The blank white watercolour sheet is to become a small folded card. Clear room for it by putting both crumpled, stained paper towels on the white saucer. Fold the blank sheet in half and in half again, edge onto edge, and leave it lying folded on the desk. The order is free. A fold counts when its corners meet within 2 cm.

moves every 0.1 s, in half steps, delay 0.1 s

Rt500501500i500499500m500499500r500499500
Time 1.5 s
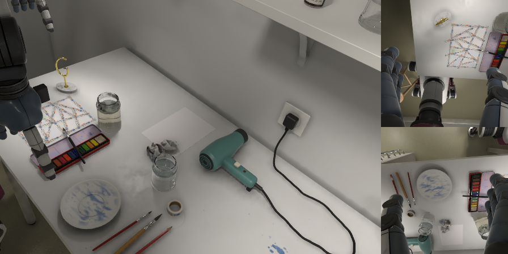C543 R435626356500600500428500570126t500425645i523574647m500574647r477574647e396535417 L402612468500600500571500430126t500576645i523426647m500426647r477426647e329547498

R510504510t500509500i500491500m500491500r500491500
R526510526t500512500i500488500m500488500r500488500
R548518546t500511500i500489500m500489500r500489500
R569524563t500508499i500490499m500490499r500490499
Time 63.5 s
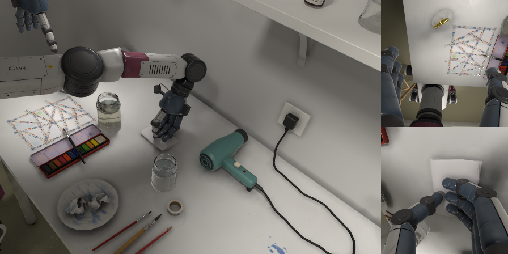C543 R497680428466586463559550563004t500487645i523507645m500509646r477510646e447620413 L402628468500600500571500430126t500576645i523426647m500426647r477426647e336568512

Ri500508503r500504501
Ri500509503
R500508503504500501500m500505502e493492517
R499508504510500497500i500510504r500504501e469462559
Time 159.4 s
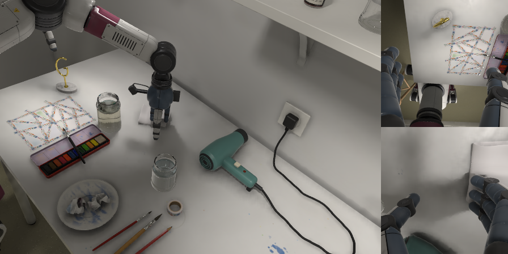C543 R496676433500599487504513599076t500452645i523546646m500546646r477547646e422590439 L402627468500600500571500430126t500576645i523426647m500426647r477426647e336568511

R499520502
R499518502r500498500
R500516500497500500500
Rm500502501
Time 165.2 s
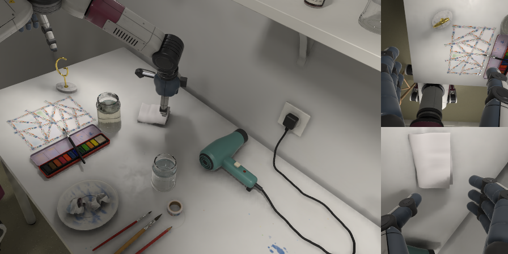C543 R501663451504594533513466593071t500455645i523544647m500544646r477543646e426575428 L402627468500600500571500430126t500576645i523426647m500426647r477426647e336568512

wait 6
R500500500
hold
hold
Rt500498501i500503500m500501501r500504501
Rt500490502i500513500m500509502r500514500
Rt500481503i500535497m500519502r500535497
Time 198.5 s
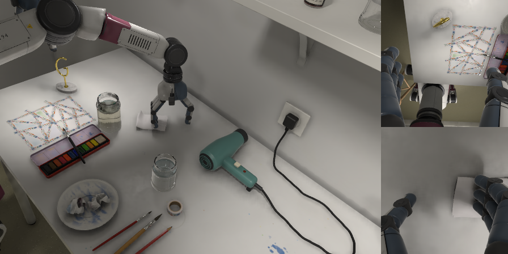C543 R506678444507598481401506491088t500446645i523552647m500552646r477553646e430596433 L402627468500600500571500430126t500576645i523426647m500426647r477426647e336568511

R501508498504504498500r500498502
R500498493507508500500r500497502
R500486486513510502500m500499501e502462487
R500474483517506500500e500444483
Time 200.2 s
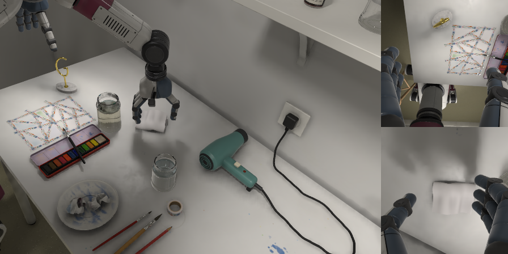C543 R493665434505600500400505497088t500446645i523552647m500552646r477552647e421569429 L402627468500600500571500430126t500576645i523426647m500426647r477426647e336568511

R495458489
R493436483
R490422473
R481420460e466456489
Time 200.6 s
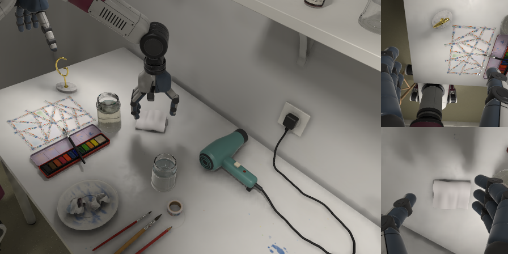C543 R492653430505600500400505497088t500446645i523552647m500552646r477552647e416562427 L402627468500600500571500430126t500576645i523426647m500426647r477426647e336568511

R472426449e458456490
R465440442
R465460442e468468490
R473472454e474482499
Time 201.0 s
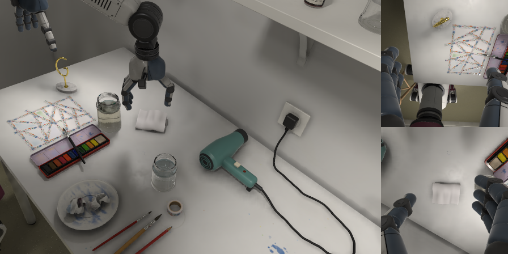C543 R486641420505600500400505497088t500446645i523552647m500552646r477552647e408553425 L402627468500600500571500430126t500576645i523426647m500426647r477426647e336568511

R479480468e481494506
R490492483
hold
hold
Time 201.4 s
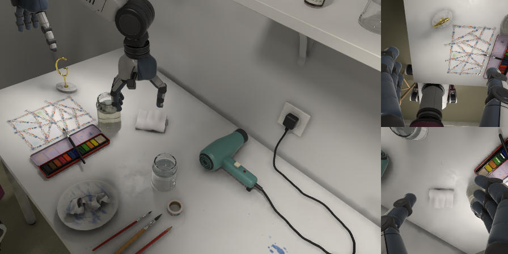C543 R483638415505600500400505497088t500446645i523552647m500552646r477552647e406552425 L402627468500600500571500430126t500576645i523426647m500426647r477426647e336568511

hold
hold
hold
hold
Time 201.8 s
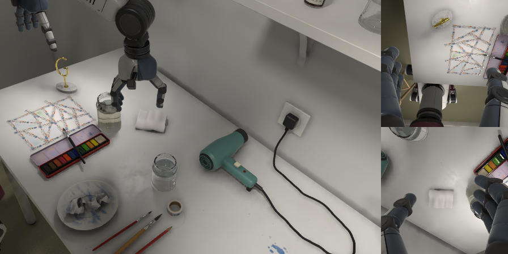C543 R483638415505600499400505497088t500446645i523552647m500552646r477552647e406552425 L402627468500600500571500430126t500576645i523426647m500426647r477426647e336568511

hold
hold
hold
hold
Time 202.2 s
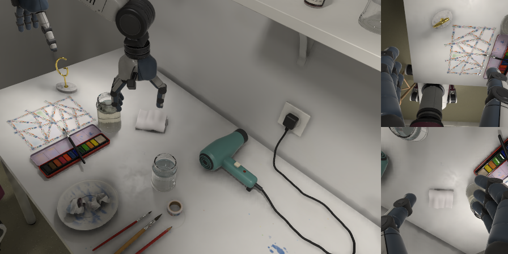C543 R483638415505600499400505497088t500446645i523552647m500552646r477552647e406552425 L402627468500600500571500430126t500576645i523426647m500426647r477426647e336568511

hold
hold
hold
hold
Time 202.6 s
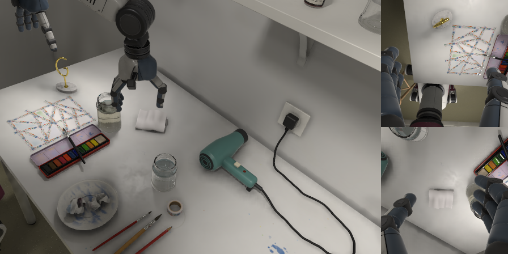C543 R483638415505600499400505497088t500446645i523552647m500552646r477552647e406552425 L402627468500600500571500430126t500576645i523426647m500426647r477426647e336568511

done
